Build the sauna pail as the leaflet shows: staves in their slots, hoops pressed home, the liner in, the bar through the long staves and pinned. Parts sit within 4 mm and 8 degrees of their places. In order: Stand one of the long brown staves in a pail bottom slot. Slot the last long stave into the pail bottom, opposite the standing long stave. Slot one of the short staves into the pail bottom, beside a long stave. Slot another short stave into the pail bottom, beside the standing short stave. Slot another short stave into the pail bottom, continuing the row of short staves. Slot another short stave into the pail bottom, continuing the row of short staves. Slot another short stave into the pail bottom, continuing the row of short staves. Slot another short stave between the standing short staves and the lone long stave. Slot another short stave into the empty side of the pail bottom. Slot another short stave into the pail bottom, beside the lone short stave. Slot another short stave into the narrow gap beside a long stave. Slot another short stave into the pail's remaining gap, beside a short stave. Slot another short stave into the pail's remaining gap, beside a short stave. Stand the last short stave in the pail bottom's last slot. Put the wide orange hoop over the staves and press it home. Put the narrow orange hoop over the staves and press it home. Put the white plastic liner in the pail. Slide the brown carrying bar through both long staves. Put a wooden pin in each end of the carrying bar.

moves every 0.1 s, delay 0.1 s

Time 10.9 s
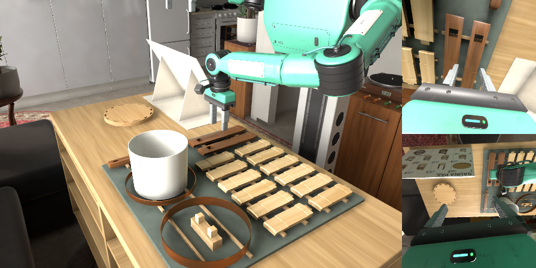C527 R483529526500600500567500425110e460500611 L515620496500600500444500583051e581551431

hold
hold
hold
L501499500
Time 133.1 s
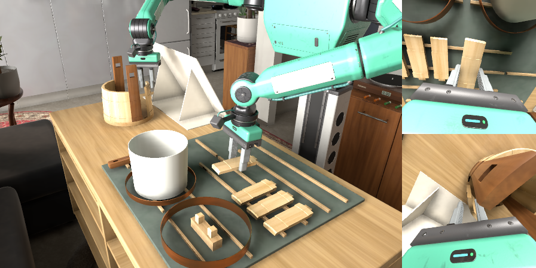C527 R448601550502600500401502512028e465516637 L525618437492600502454494589041e612529410

R520468480496503493500 L481480523502514512500
R531477467495504489500e493491482 L482481523501513512500
R535481461494504487500 L481481522501513513500
R534481461493505486496 L481480522500513513500
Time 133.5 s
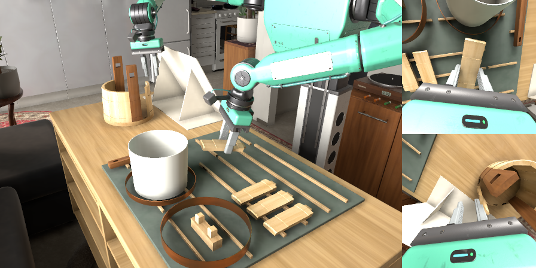C527 R456588542512599494402513515028e464512634 L516610447476597507475486596041e612528410

R532480460493505485500 L481479523499513513500e493496502
R528480457493505485500 L480478523499513513500
R521480453493506485500e491500467 L481479523499513513500
R516480451493505484500e491502463 L481479524498512514500
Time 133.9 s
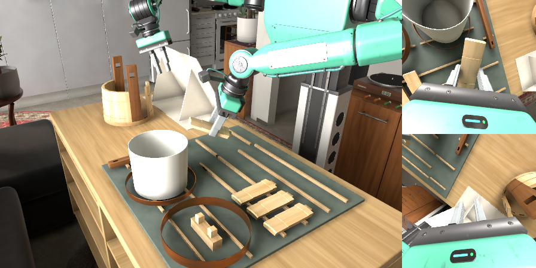C527 R468581526530594485407533519024e461512624 L508602455461591512495485599041e610526410

R510480450493505485500e492506462 L481479523497512514500
R506480450494505485500e494507463 L482479522497512514500
R502480451494504485500 L484480519497510513500
R501482452494504486500 L486482516497508511500
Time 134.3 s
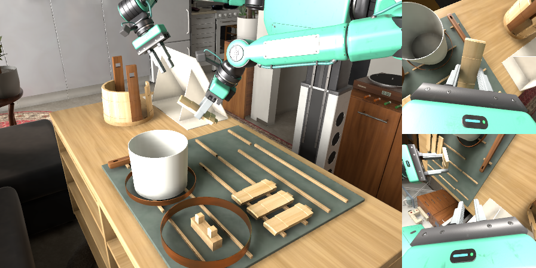C527 R474571502551581472421557522024e458513609 L498592466445581518519491598041e607526411

R505490458496503489500 L489485514497507509500
R510500466497502492500 L492489512498505507500
R513505479498502496500 L495492509499503505500
R512507491 L498495506
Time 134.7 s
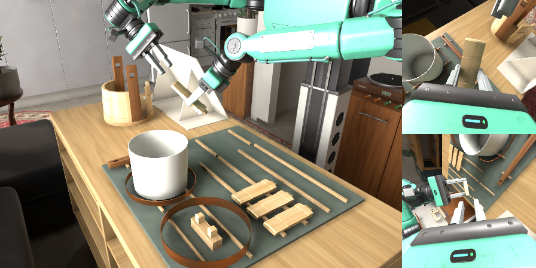C527 R476567483563569466434572521024e458518594 L492586472436574521530498595041e605526412

R508504498
R503501500 L501498501
R501500500500500500500
hold
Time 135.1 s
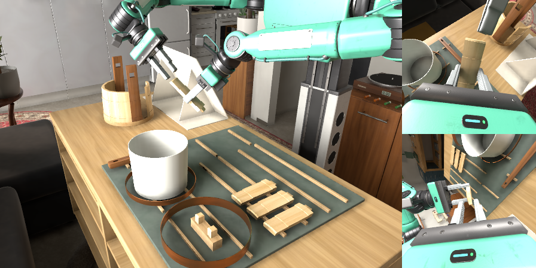C527 R479569481564568464434572522024e458519592 L491585474435573522531499595041e604526413

hold
hold
R501498501
hold
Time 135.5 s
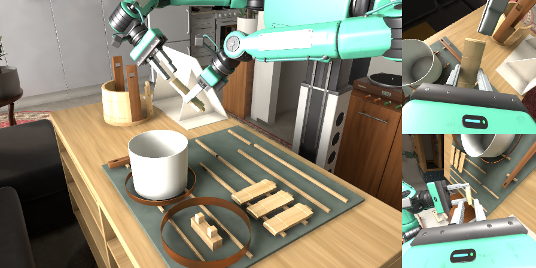C527 R479570481564568465435572522024e458520592 L491585474435573522531499595041e604526413

L502499501
R500499501
hold
hold
hold
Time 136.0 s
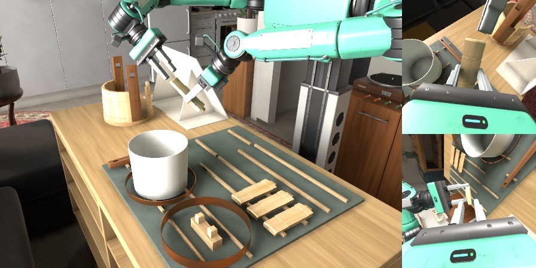C527 R478569481564568464435572522024e458519592 L491585474435573522531499595041e604526413

R505503498
R509507495
R511510493
R510511493
R509509494
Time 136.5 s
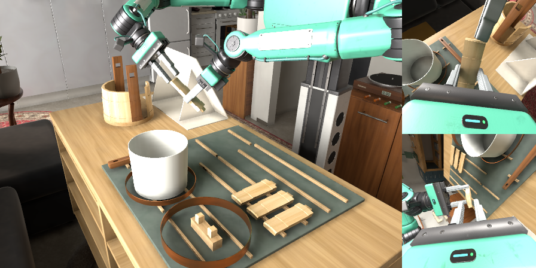C527 R481572479564568464435573522024e458521590 L491585474435573522531499595041e604526413

R508507496500500499500
L502499501
R502500500
hold
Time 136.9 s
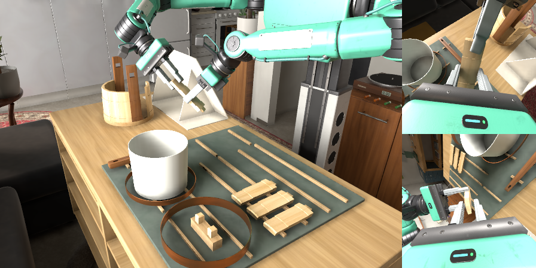C527 R484576477565568465435573522024e458523588 L491585474435573522531499595041e604526413

R501499501500500501476
hold
hold
R501500500500500500500 L501499500499500500500
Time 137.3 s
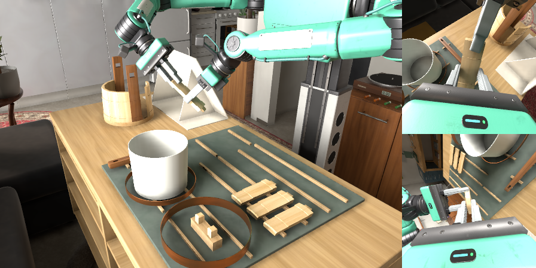C527 R484576477564568465435573521011e458523588 L491585474435573522531499595041e604526413

L501499500499500500515
L502499501499500500509
L502499501
R502498501
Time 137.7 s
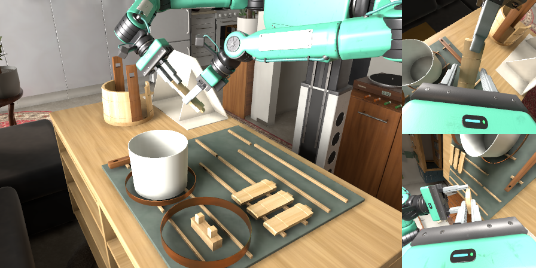C527 R483576477565568465435573521010e458523588 L491585474435573522531499595056e604526412

hold
hold
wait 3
R502500500
hold
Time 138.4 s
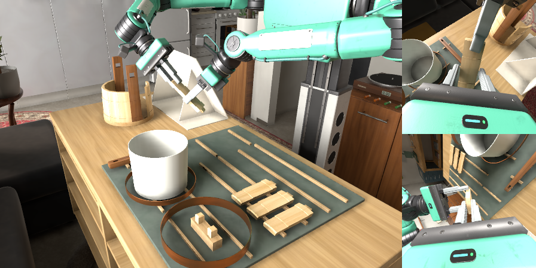C527 R484576477564568465435573522010e458523588 L491585474435573521531500595050e604526413

hold
hold
R495506503e500501496 L509491497
R489514507501500501500 L518483493
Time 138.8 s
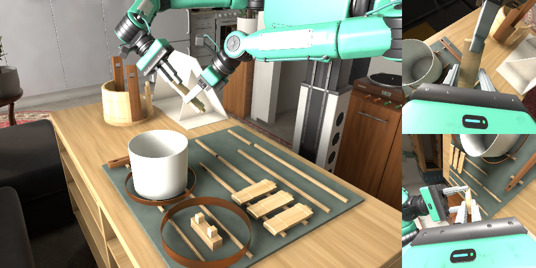C527 R484576477564568465435573521010e458523588 L492585474435573521531500595050e604526413

R484517519503501505500 L527486484502496495500
R480516532505503510500 L532496476504492490500
R479512542507504514500 L531510469505489485500
R480509546508505516500 L529522464505486482500e516496495
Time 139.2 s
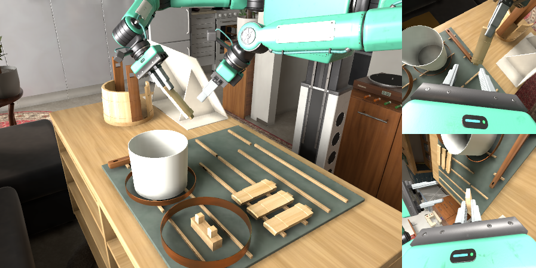C527 R475584487556576467429564527010e457522594 L503581465441578519523493597050e614522409

R481508547509505517500 L529530462504484481500e511499497
R481509548509505517500 L529532462503483482500e509501497
R481508547509505516500 L530531463502483482500
R481505546508505516500 L530528464501483482500
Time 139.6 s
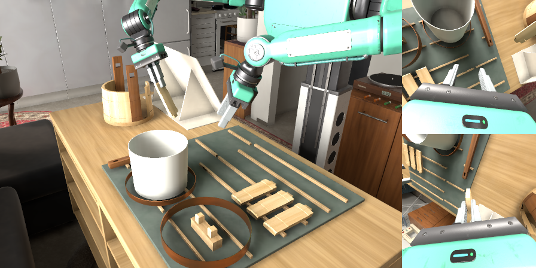C527 R466588507532591473418541540010e458513610 L516594449460591513495484599050e621521407

R481505546508505517500 L530528463500482483500
R482506546508506517500 L531529461499481483500
R483507543507505515500e507495523 L531530460498481483500
R483510538506504513500e507496522 L528530463497482484500
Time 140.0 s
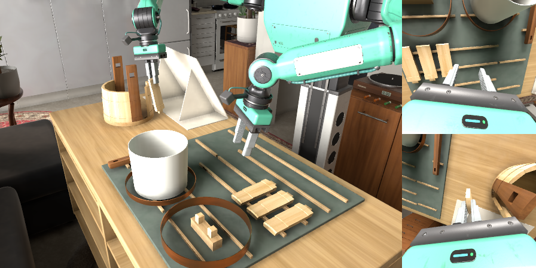C527 R457591527506598482415515550010e461509624 L529607432483598505465489593050e624523407

R482515529504503508500 L523529470497485487500
R482517520502502504500 L518527480498489491500
R486514512 L510521489498494496500e492507502
R493509507 L504515496
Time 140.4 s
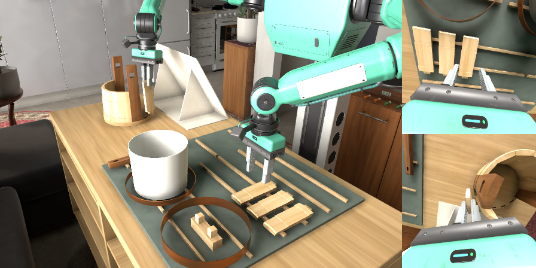C527 R449598538495599487416503554010e464510632 L538620421500600501445499584050e623527407

L501507500
R501500502
hold
R501499500
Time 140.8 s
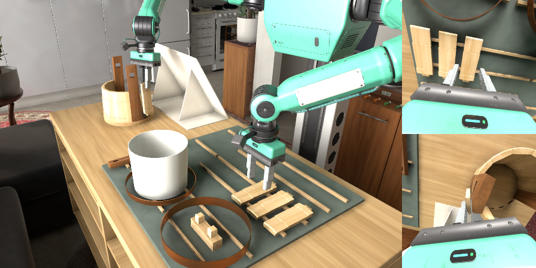C527 R447600540495599487416503554010e464510633 L538623420500600500445500584050e622528407

L501499500
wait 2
R498500502 L498504498501500499500
R494502503 L495509497501501498500
R493504504 L496512499501501498500
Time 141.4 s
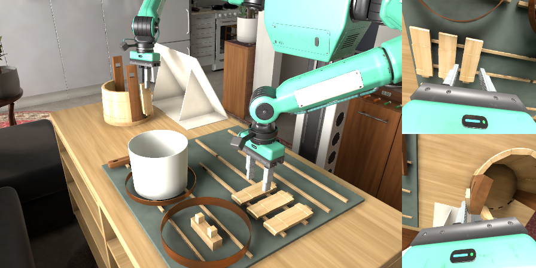C527 R446600540495599487416503554010e464511633 L538624420501600501445500584050e621528408

R494505504 L499512500
R497505502500500501500 L502511500
R501505500e498507496 L502508500
R501506500e498511497 L501504500
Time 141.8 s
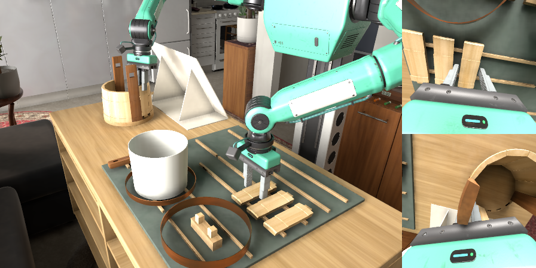C527 R444603541495599487416503554010e464512633 L537629419502600501446500584050e618532408

R500507501e499510499 L501501500500500500460
R500507500 L501500500500500500460
R500506499 L501500500500500500460
L501500500500500500490
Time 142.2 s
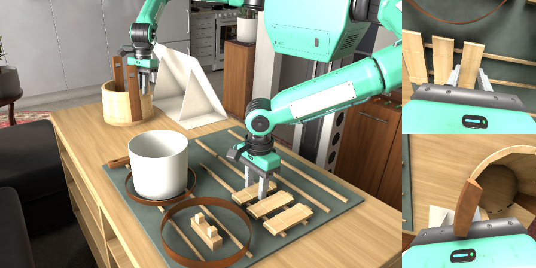C527 R444606541495599487416503554010e464515633 L537630419502600501446500584041e618533409

L501500500500500500490
L501500500500500500490
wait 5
R501499500500500500500
hold
hold
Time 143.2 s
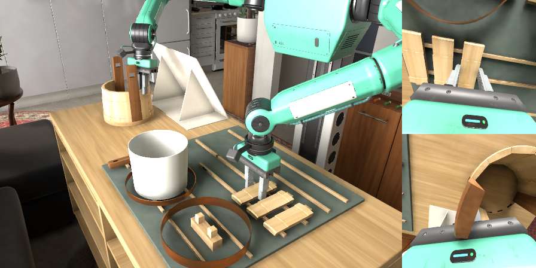C527 R444606541495599487416503554010e463515633 L537630419502600502446500584041e618533409

hold
R501499500500500500518 L501490499
L500480500499499501500
L495473509497499503500
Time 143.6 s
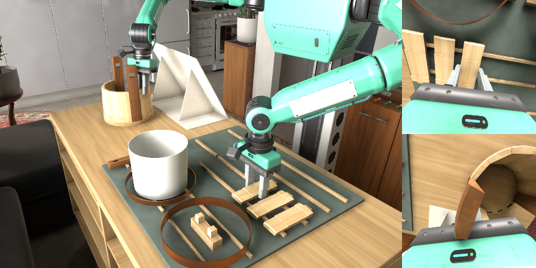C527 R444606541496599487416503554025e463515633 L537627419502600501446500584041e619532408

R502497501 L492472521495499506500
R501487503499500501500 L488475532493499509500
R502475504 L486480538492498510500
R506465501501503499500 L485482540491498511500
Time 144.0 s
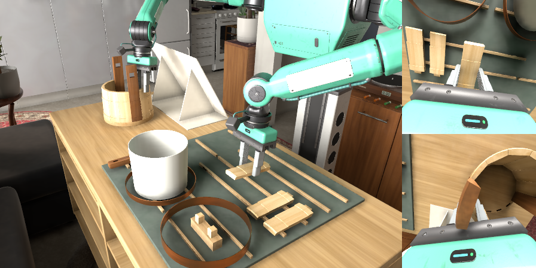C527 R444602541495599486416503554028e464515634 L532617429492599492444502583041e619526408

R510460495502508497500 L486483539491498512500
R519466483504519493500e494484480 L487483537491498512500
R528475471507529489500e488483460 L486483536491498511500
R531478465510534488500e487483451 L486482535491498511500
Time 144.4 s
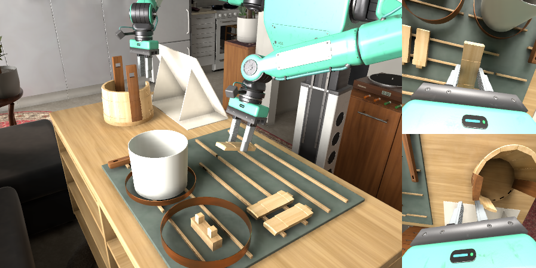C527 R450588537500600491429506570028e464510633 L525609446476594478441504580041e612524410

R531479465511535489496e490483450 L486481535492498512500
R532478466512536490500 L486480537492499512500
R533478466514536491500 L487481538491499512500
R534477465515535492500 L487482538491498512500
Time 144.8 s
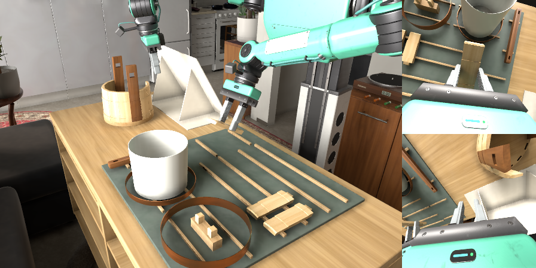C527 R463578522515599505476499597024e460502613 L518601462461585465438504578041e600524414

R534477463516534494500 L487483538491498512500
R533478462517534495500e506483442 L487482538491499512500
R533478462519534496500e509485444 L486481537492499512500
R533478463520533497500e512488444 L486480537492498512500e460497533
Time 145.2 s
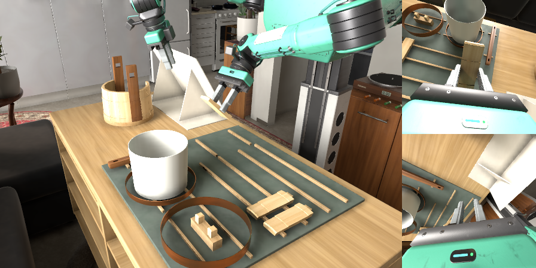C527 R478569506530594518526474593024e461495589 L511593478448571453436503576041e582525424

R533480464520531498500 L487480538492498512500e457482539
R530488471518526499500 L489482534493499510500e462474541
R526498481514520500500 L492486527495500508500e472475535
R518507493508511500500 L495491518497500505500e482482526
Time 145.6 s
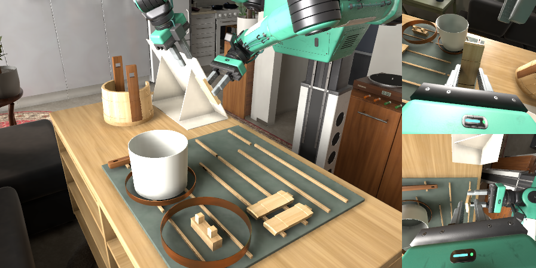C527 R490563493541587528557452566024e467490568 L506586492439558446434501575041e565519441

R510509501 L497493511498500503500e490487515
R505507503 L499497505499500501500e496493506
R503502501500500500500 Le499498502
L501499500
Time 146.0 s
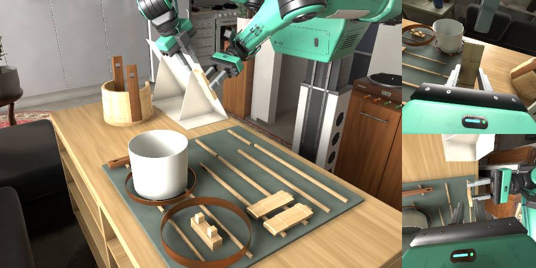C527 R495566491544585530563447557024e468491564 L503584497436552443434500575041e559513449

hold
hold
R501499501
hold
hold
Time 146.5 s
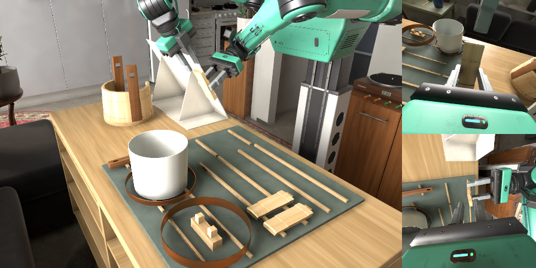C527 R495566491544585530563447557024e468491564 L503584497436553444434500575041e559513449

hold
hold
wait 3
L501498498501500499500
L501498497e502491499
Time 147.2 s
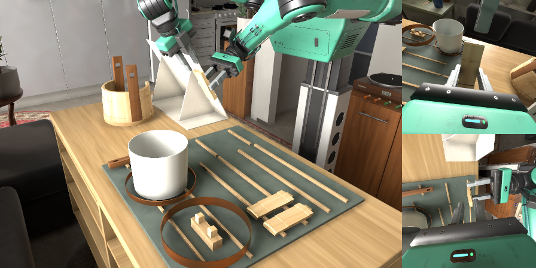C527 R494566491544585530563447557024e468491564 L503584497437553444434500575041e559513449

L501499498501500499500
L501499500
hold
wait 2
R505505502
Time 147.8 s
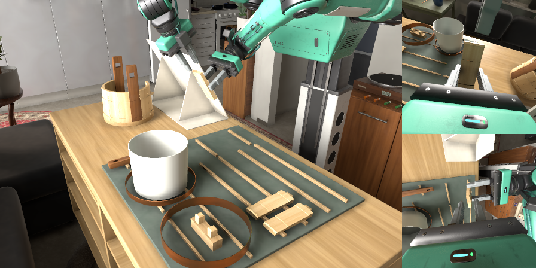C527 R494566491544585530563447557024e468491564 L503584497437554444434500575041e559510449

R508511504
R509514504
R509514504
R508512504
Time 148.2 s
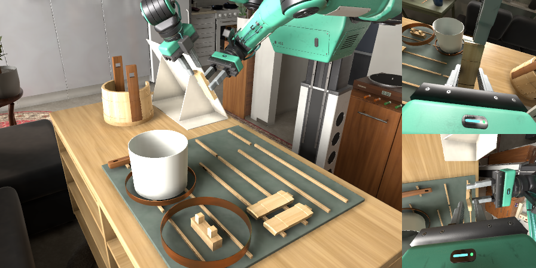C527 R497570493544585530563447557024e468493564 L503584497437554444434500575041e559510449

R507508504
R505504502
R503501501
hold
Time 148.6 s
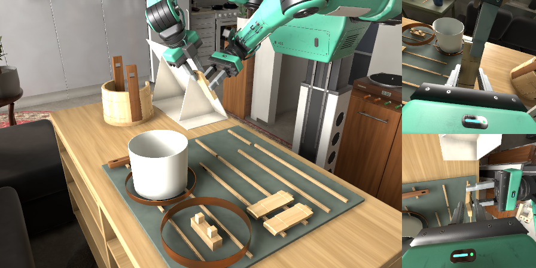C527 R499574494544585530563447557024e467495565 L503584497437554444434500575041e559510449

R502499500499501500476
hold
hold
hold
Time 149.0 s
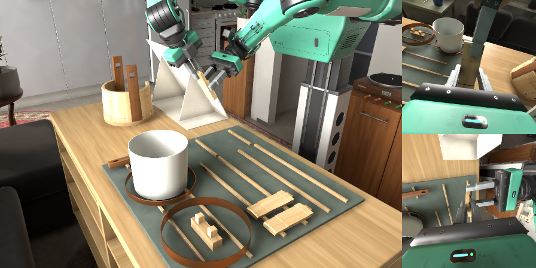C527 R499574494544585529564448557011e467495565 L503584497437554444434500575041e559510449

L502499500500499500514
L502499500500499500510
R501499500
L501499500
